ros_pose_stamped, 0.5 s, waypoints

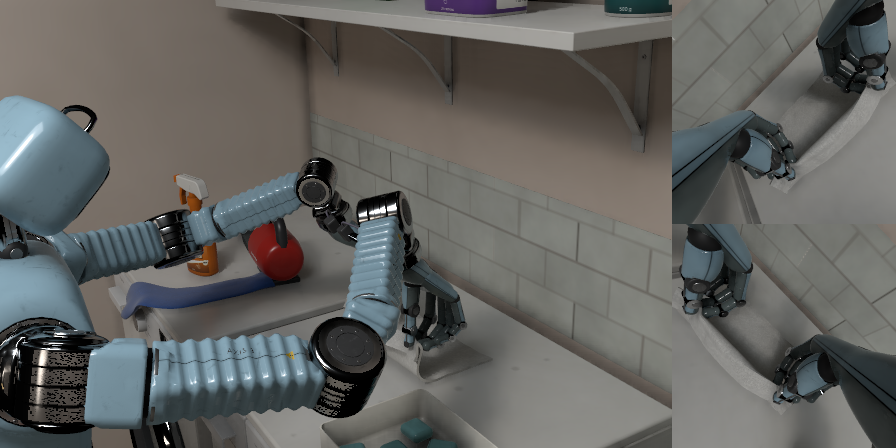R 647 -20 73, -41 -6 -91, 90 13 -42, 1, tips 16 77 127, 25 94 127, 7 96 127, -11 91 122, -28 93 106. L 649 152 71, -41 6 -91, -90 13 42, 1, tips 16 -77 127, 25 -94 127, 6 -95 127, -11 -90 122, -28 -93 106. Camera 22 -982 695, 43 84 -34, 88 -47 -6
right_pose: {position: {x: 0.6473, y: -0.0199, z: 0.0726}, orientation: {x: -0.639, y: -0.739, z: 0.163, w: 0.139}}
right_gripper: {position: 0.0011}
right_thumb: {thumb_x: 0.0158, thumb_y: 0.0775, thumb_z: 0.1269}
right_index: {index_x: 0.0251, index_y: 0.0944, index_z: 0.1273}
right_middle: {middle_x: 0.0068, middle_y: 0.0959, middle_z: 0.1270}
right_ring: {ring_x: -0.0111, ring_y: 0.0905, ring_z: 0.1225}
right_little: {little_x: -0.0278, little_y: 0.0930, little_z: 0.1064}
left_pose: {position: {x: 0.6485, y: 0.1524, z: 0.0714}, orientation: {x: 0.640, y: -0.739, z: -0.160, w: 0.140}}
left_gripper: {position: 0.0010}
left_thumb: {thumb_x: 0.0161, thumb_y: -0.0767, thumb_z: 0.1271}
left_index: {index_x: 0.0253, index_y: -0.0937, index_z: 0.1274}
left_middle: {middle_x: 0.0064, middle_y: -0.0948, middle_z: 0.1270}
left_ring: {ring_x: -0.0111, ring_y: -0.0901, ring_z: 0.1223}
left_little: {little_x: -0.0277, little_y: -0.0930, little_z: 0.1064}

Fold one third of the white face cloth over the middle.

right_pose: {position: {x: 0.6613, y: -0.0192, z: 0.0602}, orientation: {x: -0.632, y: -0.731, z: 0.195, w: 0.167}}
right_gripper: {position: 0.0000}
right_thumb: {thumb_x: 0.0169, thumb_y: 0.0861, thumb_z: 0.1250}
right_index: {index_x: 0.0240, index_y: 0.0900, index_z: 0.1264}
right_middle: {middle_x: 0.0066, middle_y: 0.0935, middle_z: 0.1268}
right_little: {little_x: -0.0277, little_y: 0.0928, little_z: 0.1063}
left_pose: {position: {x: 0.6616, y: 0.1533, z: 0.0595}, orientation: {x: 0.635, y: -0.730, z: -0.191, w: 0.167}}
left_gripper: {position: 0.0000}
left_thumb: {thumb_x: 0.0170, thumb_y: -0.0862, thumb_z: 0.1248}
left_index: {index_x: 0.0242, index_y: -0.0892, index_z: 0.1268}
left_middle: {middle_x: 0.0059, middle_y: -0.0926, middle_z: 0.1271}
left_ring: {ring_x: -0.0111, ring_y: -0.0900, ring_z: 0.1223}
left_little: {little_x: -0.0277, little_y: -0.0929, little_z: 0.1063}
